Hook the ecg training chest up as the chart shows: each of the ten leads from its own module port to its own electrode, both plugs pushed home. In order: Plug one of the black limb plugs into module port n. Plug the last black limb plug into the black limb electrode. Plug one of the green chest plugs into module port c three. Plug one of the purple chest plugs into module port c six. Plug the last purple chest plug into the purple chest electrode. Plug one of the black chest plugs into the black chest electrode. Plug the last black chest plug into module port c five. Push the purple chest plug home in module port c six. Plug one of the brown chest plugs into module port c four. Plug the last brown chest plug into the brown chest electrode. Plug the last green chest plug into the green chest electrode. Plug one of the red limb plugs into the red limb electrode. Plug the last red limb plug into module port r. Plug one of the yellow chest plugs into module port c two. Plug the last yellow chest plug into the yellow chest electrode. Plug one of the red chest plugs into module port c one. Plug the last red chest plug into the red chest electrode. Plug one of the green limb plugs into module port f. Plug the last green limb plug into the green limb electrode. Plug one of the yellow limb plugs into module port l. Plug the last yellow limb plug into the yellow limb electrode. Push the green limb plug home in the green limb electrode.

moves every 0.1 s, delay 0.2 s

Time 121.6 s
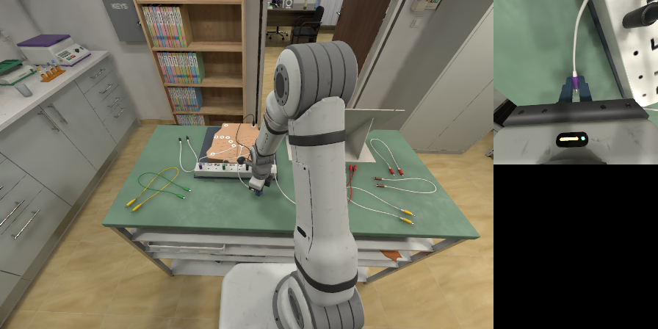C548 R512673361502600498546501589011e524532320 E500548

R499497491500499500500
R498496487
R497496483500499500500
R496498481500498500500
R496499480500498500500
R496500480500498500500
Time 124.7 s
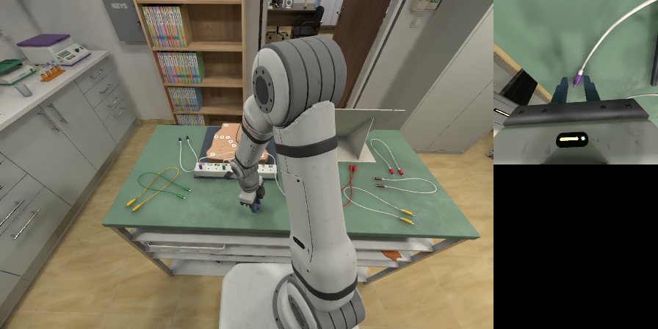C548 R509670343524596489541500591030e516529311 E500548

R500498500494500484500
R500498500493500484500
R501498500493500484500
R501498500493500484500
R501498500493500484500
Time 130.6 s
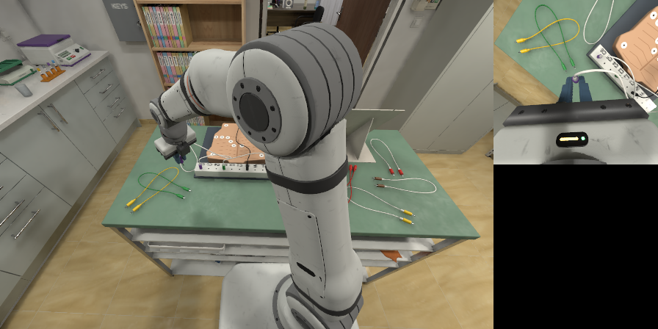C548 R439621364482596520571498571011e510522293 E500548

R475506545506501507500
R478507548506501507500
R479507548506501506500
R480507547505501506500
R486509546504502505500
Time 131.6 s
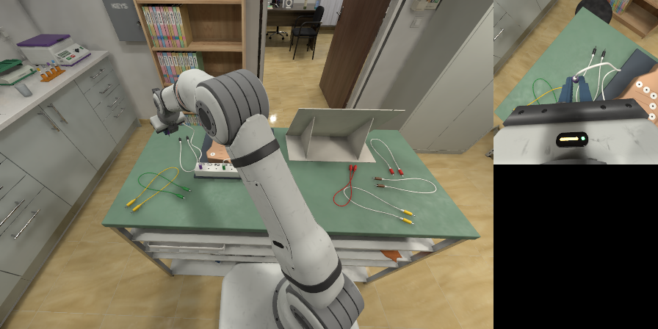C548 R417627410464584540577502564011e494543319 E500548

R526519539500510499500
R526518537501510499500
R533517531501510500500
R541517524501510500500
R547516516500510500500
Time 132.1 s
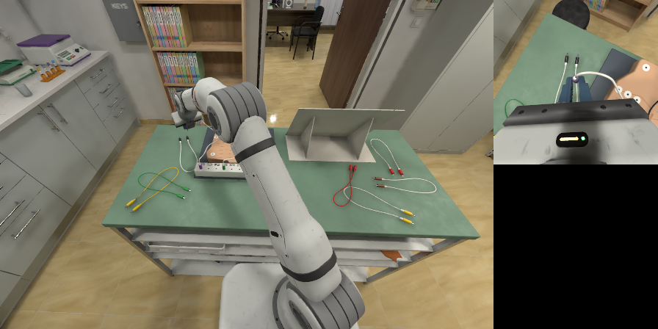C548 R430637432472584546587502550011e496553331 E500548

R547516510500510500500
R542517505500508500500
R535518502500506500500
R523517500500504499500
R511514499
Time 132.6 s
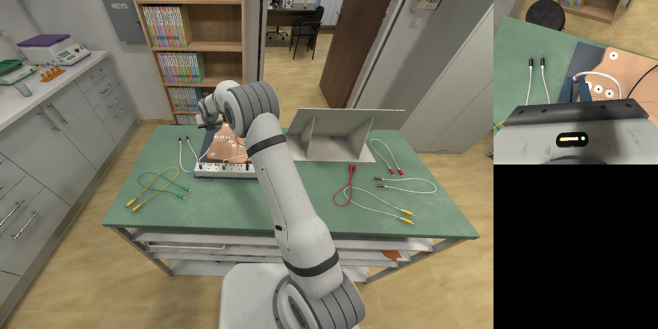C548 R453647441480583551594502534011e503554336 E500548

R504508499
hold
hold
hold
hold
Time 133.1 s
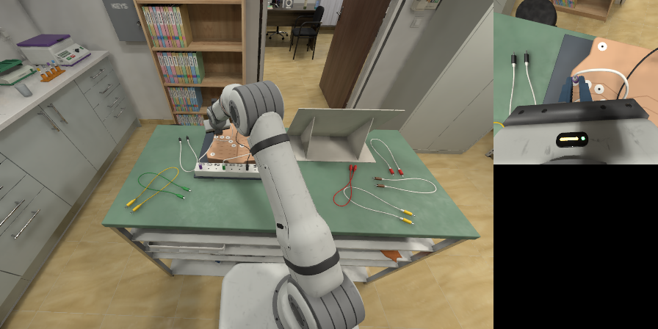C548 R460653441482584552595502530011e505554337 E500548

R498488499
R497476498
R495462494
R494454490
R493452483
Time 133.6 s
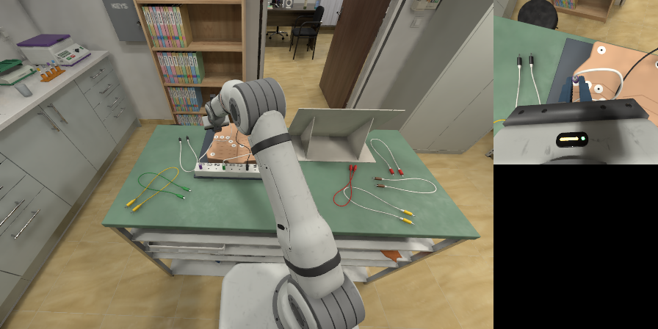C548 R459646441482584552595502530011e505552336 E500548

R491455476
R489460470
R488464467
R486466464
R484466462
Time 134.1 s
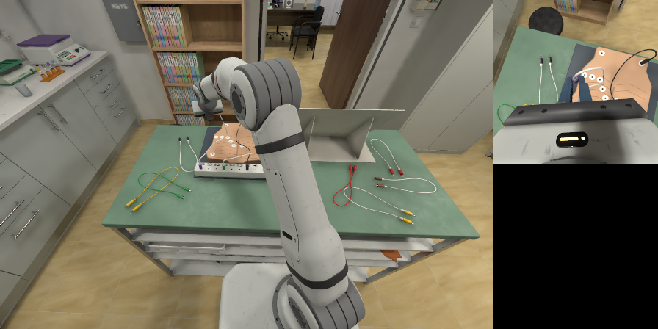C548 R454622429482583552595502530011e507539323 E500548

R484465464
R486464467
R486466468
R485468465
R488472460500499500500
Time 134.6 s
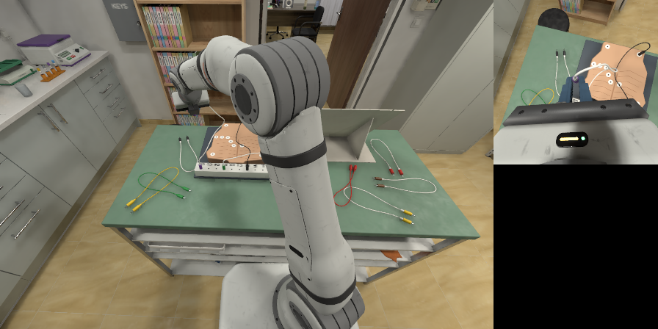C548 R446603410482583552595501530011e509528306 E500548

R494477455
R503486451
R509494450
R513498450
R516499452
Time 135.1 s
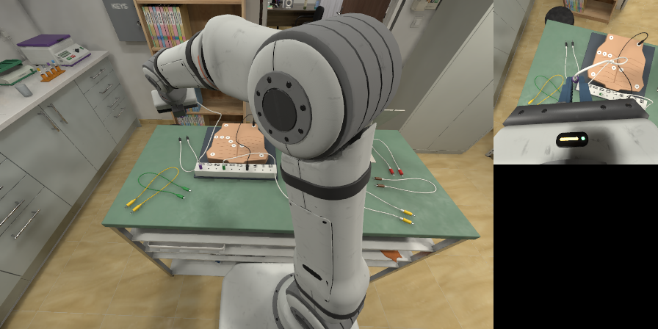C548 R443592386482583552595501531011e516520289 E500548

R524501458
R534503468
R543504485
R548504500
R550506512
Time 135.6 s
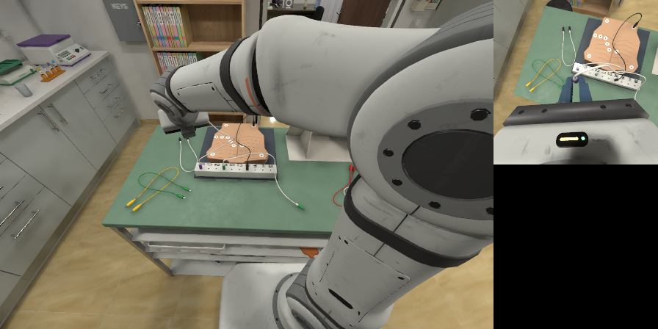C548 R456592365481583552595502531011e530514271 E500548

R548507520
R539510531
R529513540
R521517545
R516518546
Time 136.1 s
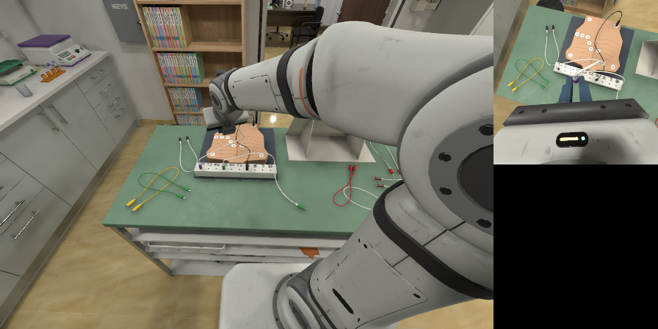C548 R480596375481584551595502531011e536514267 E500548

R514517546
R513516547
R509517547
R504519546
R498523544
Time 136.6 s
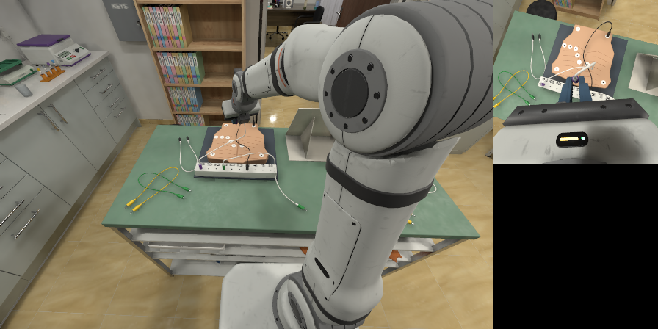C548 R488605397481584551595502531011e530517286 E500548

R493526543
R490529542
R489531541
R487533540
R484534538
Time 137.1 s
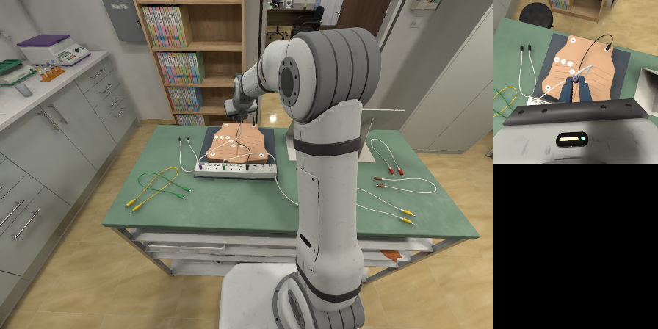C548 R487619423482584551595502531011e524526310 E500548

R476535532
R469535523
R463534514
R460533507
R464529503
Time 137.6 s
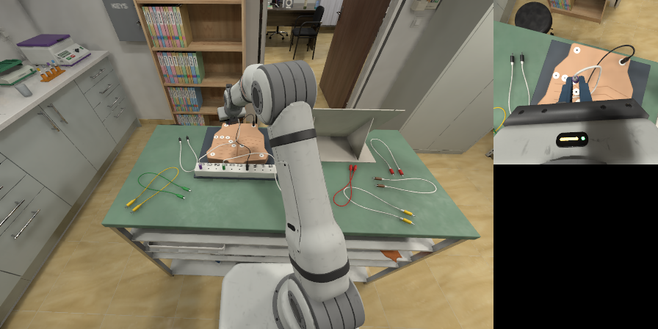C548 R475638440482584551595501531011e516542330 E500548

R471525501
R479520501
R487516500
R494508500
hold
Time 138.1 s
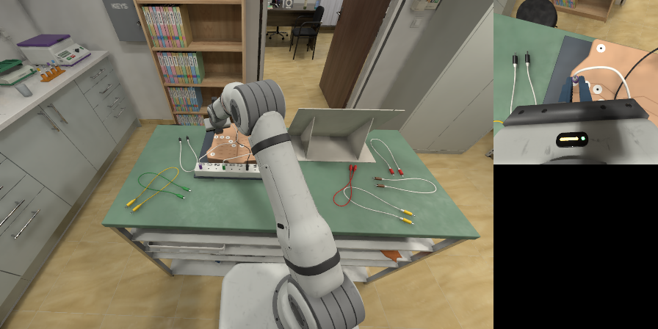C548 R460652442482584552595501531011e506554337 E500548

R500499499
hold
hold
hold
hold
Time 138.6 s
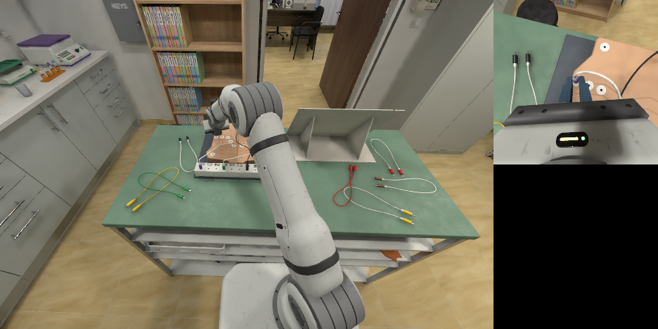C548 R459653441482584552595502531011e505555338 E500548

hold
R500500500
R500501500
R499501500
R499501500
R499501500
R500502500
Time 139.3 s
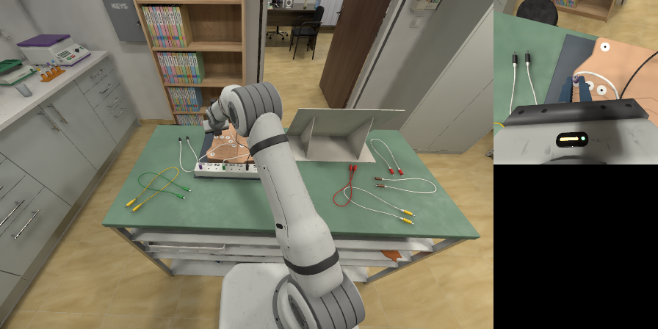C548 R458653441482584552595502531011e504555338 E500548

R500503500
R501503500
R501503499
R500504499
hold
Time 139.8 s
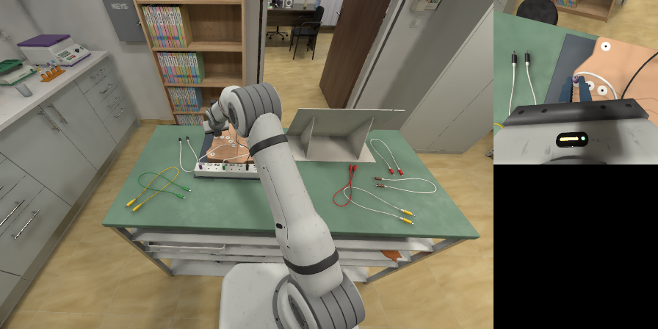C548 R458654442482583552595502531011e504556338 E500548

hold
R499501500500500501500
hold
hold
R499503500
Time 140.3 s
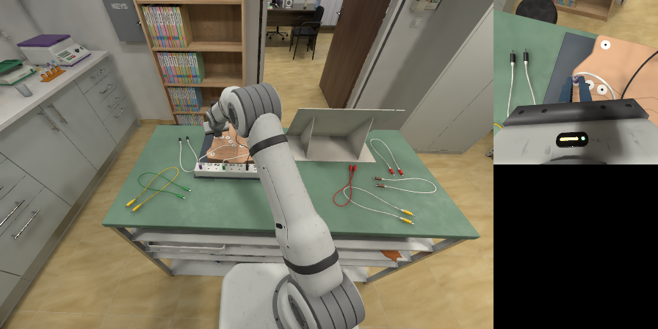C548 R459655441482583552595502531011e504556338 E500548

R499505500
R499506500
R498507500
R498507500
R498509500
